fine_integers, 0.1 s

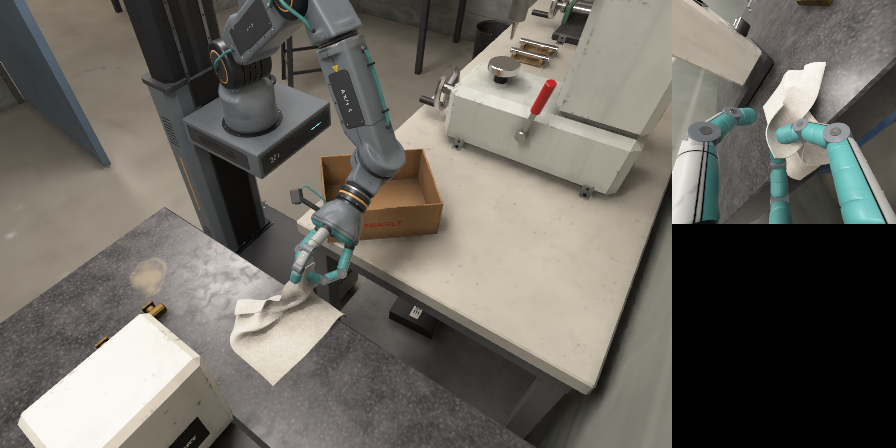R 545 -349 158, 1 -88 -47, -11 47 -88, 23, tips 0 -43 147, 6 -4 131, -8 -3 131. Camera 866 -655 771, -43 53 -73, 80 60 -3
54451,-34887,15838,1447,-26470,15904,2285,0,-4283,14668,611,-394,13128,-764,-295,13115

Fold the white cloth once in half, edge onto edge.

52051,-34937,16453,-18,-26996,16185,2369,0,-4332,14692,-822,-423,12199,646,-416,12246
